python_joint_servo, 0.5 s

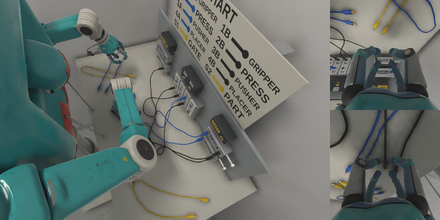R joints 43 0 -82 75 47 -74 -79, 263 73 36, -7 12 -99, -95 28 10, 30, tips 0 -22 123, 22 0 123, 0 22 123, -22 0 123. L joints -9 26 -18 132 11 -91 -17, 333 280 162, 43 -1 -90, -64 70 -31, 31, tips 0 22 123, 22 0 123, 0 -22 123, -22 0 123. Torso joints 681. Base. Camera 237 -331 764, 26 40 -88, 91 -40 9
right.servo_j([0.751, 0.003, -1.423, 1.310, 0.813, -1.283, -1.383])
right.gripper.move(0.030)
right.move_thumb(0.000, -0.022, 0.123)
right.move_index(0.022, 0.000, 0.123)
right.move_middle(0.000, 0.022, 0.123)
right.move_ring(-0.022, 0.000, 0.123)
left.servo_j([-0.153, 0.451, -0.315, 2.312, 0.196, -1.588, -0.297])
left.gripper.move(0.031)
left.move_thumb(0.000, 0.022, 0.123)
left.move_index(0.022, 0.000, 0.123)
left.move_middle(0.000, -0.022, 0.123)
left.move_ring(-0.022, 0.000, 0.123)
torso.move(0.681)
base.move(0.000, 0.000, 0.000)

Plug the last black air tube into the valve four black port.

right.servo_j([0.716, 0.008, -1.428, 1.246, 0.819, -1.193, -1.446])
right.move_index(0.023, 0.000, 0.123)
right.move_ring(-0.023, 0.000, 0.123)
left.move_thumb(0.000, 0.023, 0.123)
